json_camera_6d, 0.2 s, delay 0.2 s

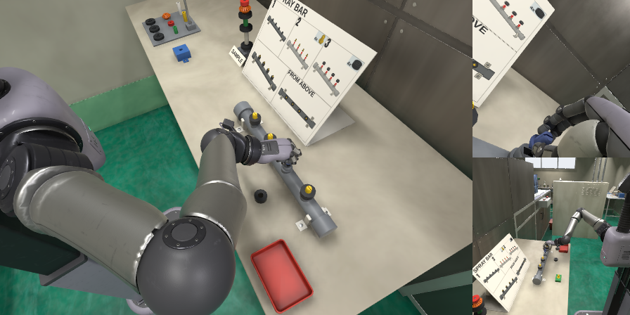R 126 2 615, 45 37 82, 89 -29 -36, 7, tips 13 29 104, 20 49 105, 6 49 105, -8 34 54. Base. Camera 629, -8 -55 -83
{"arm": {"position": [0.126, 0.002, 0.615], "rotation": [-0.103, -0.884, 0.455, 0.888, -0.288, -0.358], "gripper": 0.007, "thumb": [0.013, 0.029, 0.104], "index": [0.020, 0.049, 0.105], "middle": [0.006, 0.049, 0.105], "ring": [-0.008, 0.034, 0.054]}, "base": [0.000, 0.000, 0.000]}

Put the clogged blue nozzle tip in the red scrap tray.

{"arm": {"position": [0.119, 0.008, 0.572], "rotation": [0.170, -0.917, 0.360, 0.858, -0.041, -0.512], "gripper": 0.000, "thumb": [0.014, 0.041, 0.100], "index": [0.019, 0.045, 0.103], "middle": [0.005, 0.043, 0.102], "ring": [-0.008, 0.034, 0.051]}, "base": [0.000, 0.000, 0.000]}
